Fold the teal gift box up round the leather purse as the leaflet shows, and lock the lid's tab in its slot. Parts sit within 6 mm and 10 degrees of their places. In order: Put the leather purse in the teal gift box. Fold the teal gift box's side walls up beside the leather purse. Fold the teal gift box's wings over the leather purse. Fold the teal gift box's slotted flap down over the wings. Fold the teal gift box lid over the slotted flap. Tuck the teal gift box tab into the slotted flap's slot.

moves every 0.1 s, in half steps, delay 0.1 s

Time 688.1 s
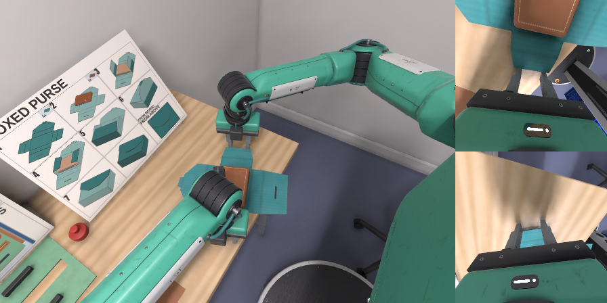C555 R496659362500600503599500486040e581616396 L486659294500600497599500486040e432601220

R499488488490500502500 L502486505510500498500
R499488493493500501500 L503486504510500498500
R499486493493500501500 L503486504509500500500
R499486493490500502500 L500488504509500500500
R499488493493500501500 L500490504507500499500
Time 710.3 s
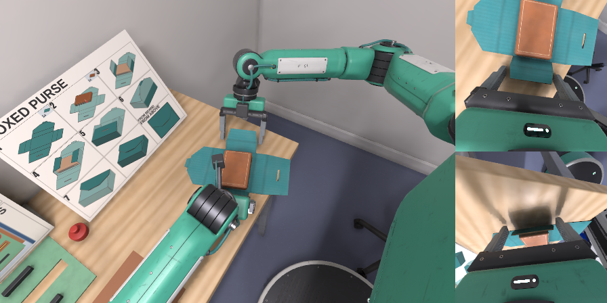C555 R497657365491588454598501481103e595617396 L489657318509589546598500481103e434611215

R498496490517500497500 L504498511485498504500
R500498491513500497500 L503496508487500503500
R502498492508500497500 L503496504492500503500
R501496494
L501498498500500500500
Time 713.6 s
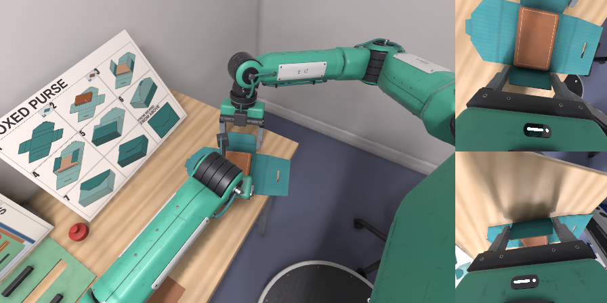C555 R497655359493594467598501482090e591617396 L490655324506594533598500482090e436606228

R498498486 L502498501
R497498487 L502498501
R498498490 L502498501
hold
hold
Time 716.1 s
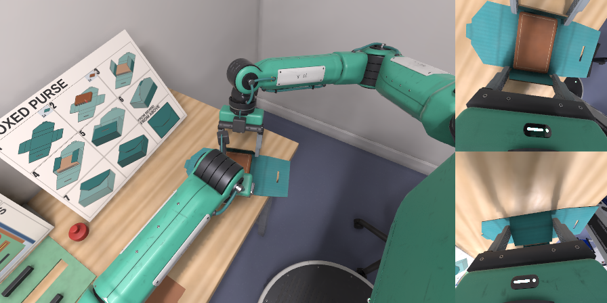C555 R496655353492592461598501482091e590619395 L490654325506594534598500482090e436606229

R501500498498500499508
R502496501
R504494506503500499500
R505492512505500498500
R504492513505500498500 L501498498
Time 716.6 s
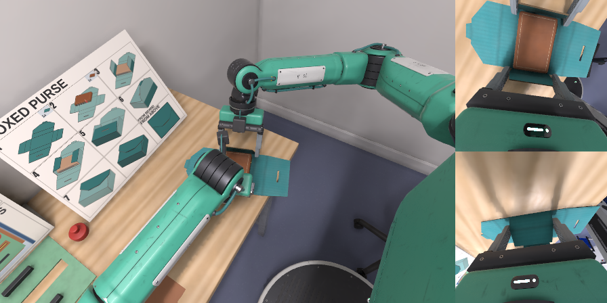C555 R496655353491591460598501482090e590619395 L490655325506594534598500482090e436606229

R504492511505500498500
R504496511505498498500 L500496500
R502498510504498500500 L501498503
R504498506 L502498505503500499500
R503498504 L504498506
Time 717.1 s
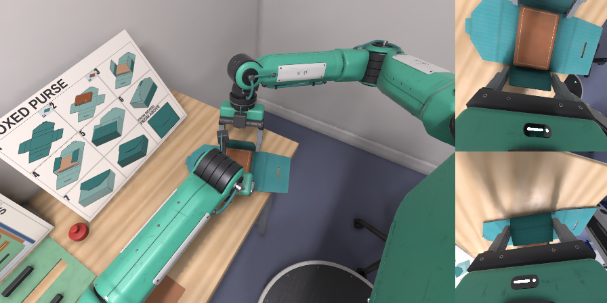C555 R496654357493593464598501482090e590617396 L490654326506594534598500482090e436606229

L502498505504500500500
R501498498 L504498506505500498500
R502498496500500500500 L503500508505500498500
R499498497 L503500508505500498500
L501502507
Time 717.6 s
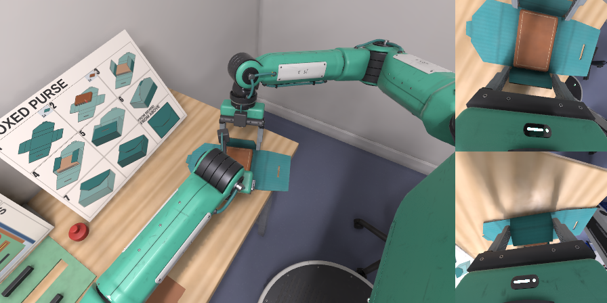C555 R497654358493593465598501482090e591617396 L491655328507593537598500482090e437607230

L502504505
L502506505503500499500
L502506505504500500500
L501506503
hold
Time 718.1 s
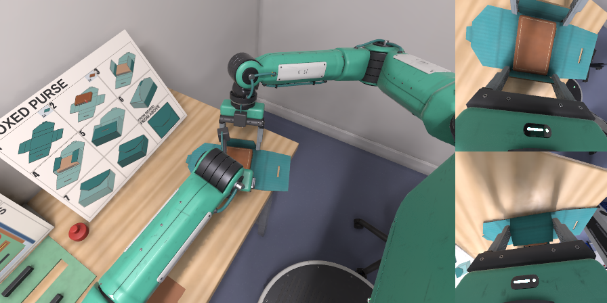C555 R497655358493593465598501482090e591617396 L491655330507591540598500482090e437608230

hold
L500504496
R501496498 L499502493
L499502488
R502498501 L498502486
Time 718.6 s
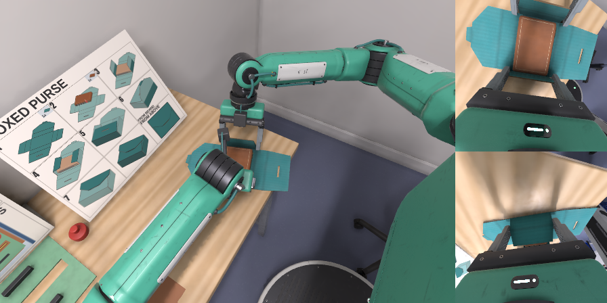C555 R497654358493593464598501482090e591617396 L491655330507591540598500482090e437609229

R502498501 L498502486
R503498504 L498502486
R502496505 L499502488
R504496506 L498502490
R503500508
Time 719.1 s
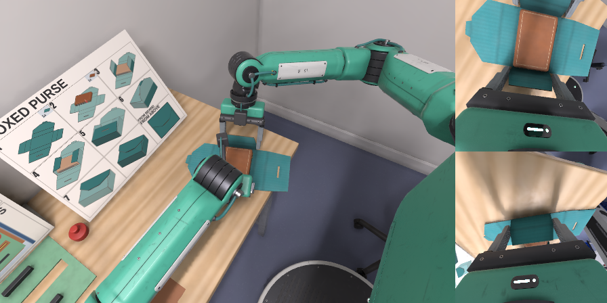C555 R497654359493593464598501482090e591617396 L491656327507591540598500482090e436609227

R504502509 L500500496
R504502511 L501498498
R504502511
R502502505 L502496501
R501500503 L503494504
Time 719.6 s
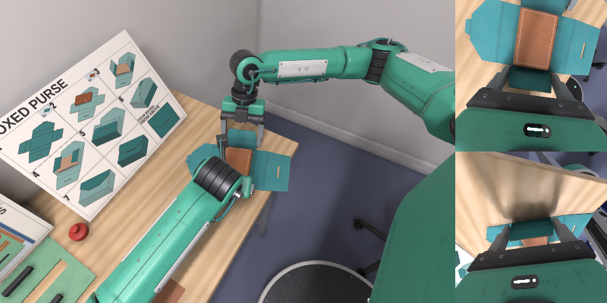C555 R497655362493593464598501482091e593616396 L491656327507591540598500482090e436609226

L503492508
L504494511
L504496511
L504496511
L502498510
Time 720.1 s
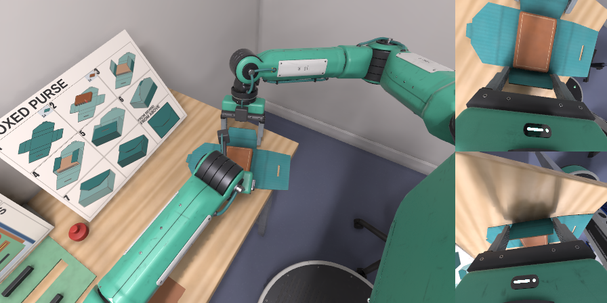C555 R497655363493593465598501482090e592616396 L491655329507592540598500482090e437609229

L502500510
L504500511
L502502510
R501500498 L501504507
L501504503
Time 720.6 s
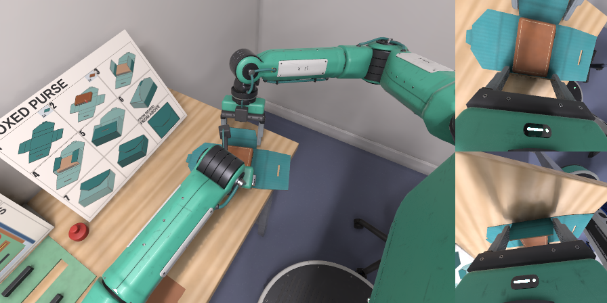C555 R497655363493593465598501482090e592616396 L492655332507592540598500482090e438609232

L501504503
Le499496502
hold
hold
hold
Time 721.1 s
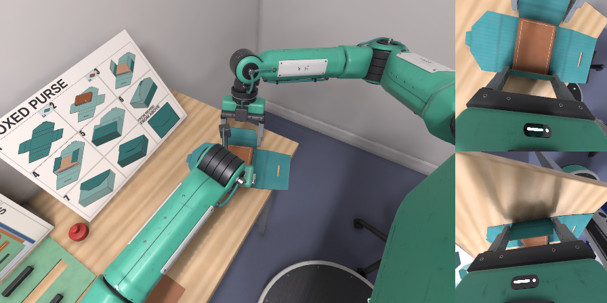C555 R497655363493593464598501482090e593616396 L492655333507591540598500482090e438608233

L500502500
L501502503
L503502504
L502502505
L502502505
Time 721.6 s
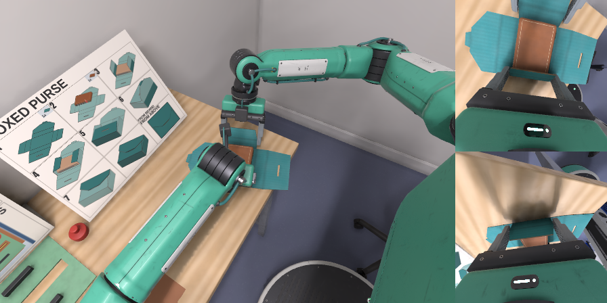C555 R497655363493593464598501482090e593616396 L492656334507592540598500482090e439608233

R500500496 L503502504
L503500504
L503500504
hold
hold
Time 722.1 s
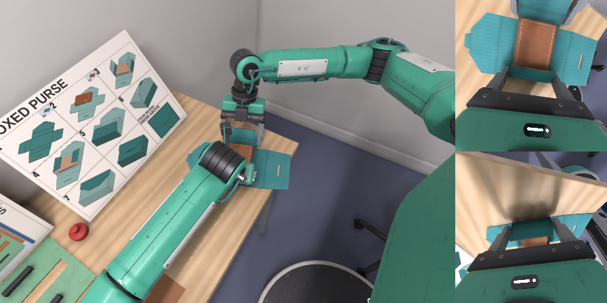C555 R497655363493593465598501482090e593616396 L492656335507592539598500482090e439608234

hold
hold
R501500494
R500498491 L501498498
R500498491
R498498490 L500498496
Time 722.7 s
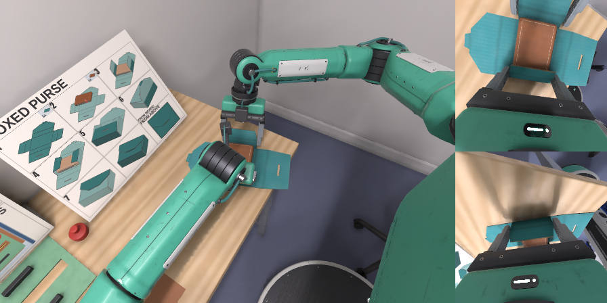C555 R497655363493593465598501482090e593616396 L492656335507592540598500482090e439608234

R499496488 L501496494
R498496486 L501496494
R498496486 L500496491
R499496484 L499496488
R500498482 L500498487
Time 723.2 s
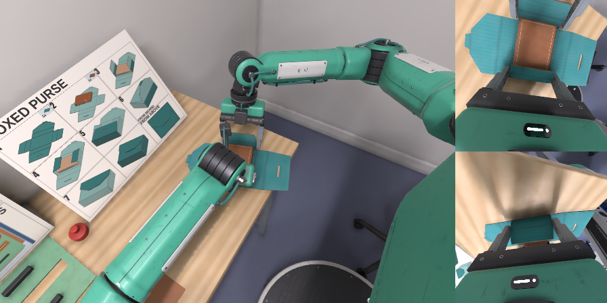C555 R497655360493593465598501482090e591617396 L492656334507591540598500482090e439608233

R499498479 L501498485
R500498478 L500498482
R498498477 L500496482
R498498477 L501498480
R500498478 L502498483
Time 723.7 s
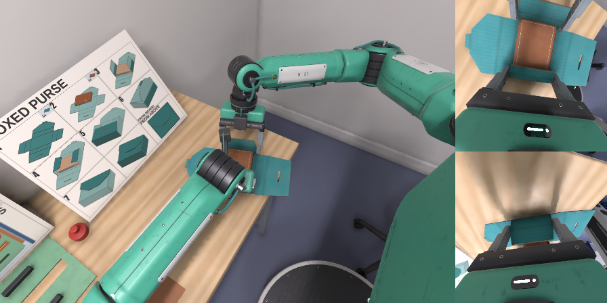C555 R497655355493593465598501482090e590618396 L492655329507592540598500482090e437608230

R500498478 L502498483
R500498478 L502498483
R500498478 L502498483
R500498478 L502498483
R499498479 L501498485
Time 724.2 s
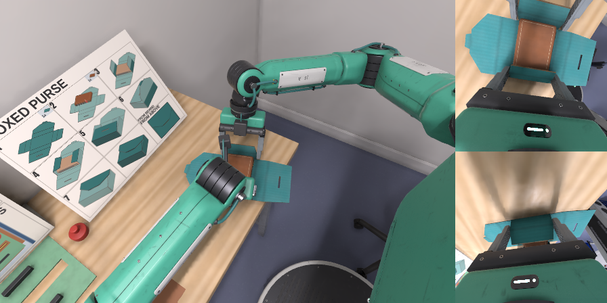C555 R497655351493593465598501482090e589619395 L492655325507592540598500482090e436608226

R500498482 L502500487
R501498485 L501500489
R502498487 L502498492
hold
R501498494 L501498498
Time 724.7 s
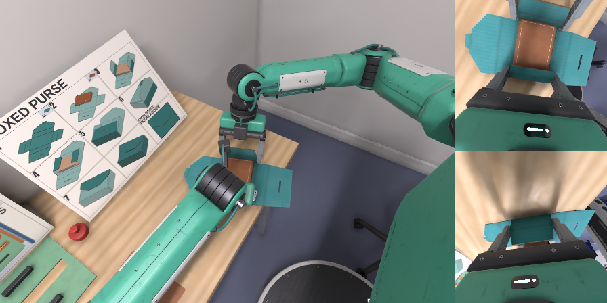C555 R497655348493593465598501482090e588619395 L492655322507592540598500482090e435608224

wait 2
R500500496 L501500498
R500502496500500500500 L502500496
L501500494
R500502496 L498498490500502500500
L497496487
L498496486
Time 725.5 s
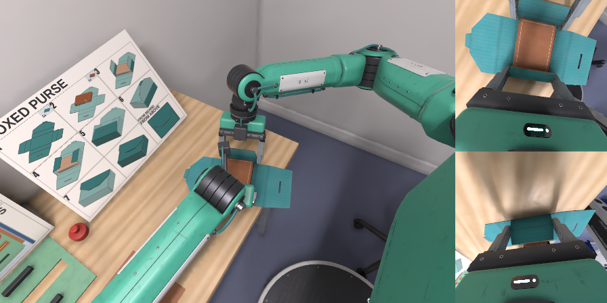C555 R496655348493593465598501481090e588620395 L491655321507591540598500481090e435609223

L499498484
L499500484
L500500487
R502502496 L499500488
R501500494
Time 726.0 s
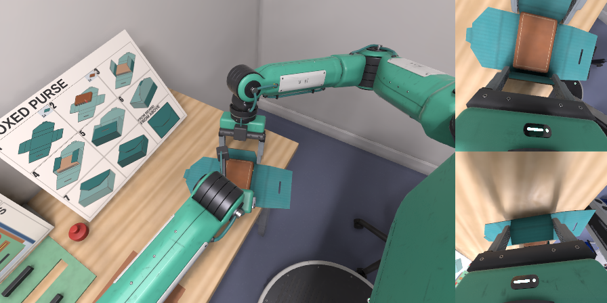C555 R496655347493593465598501482090e588620395 L491655318507591540598500482090e434609220

R499500493 L500500496
R498500490
R498502490
hold
hold
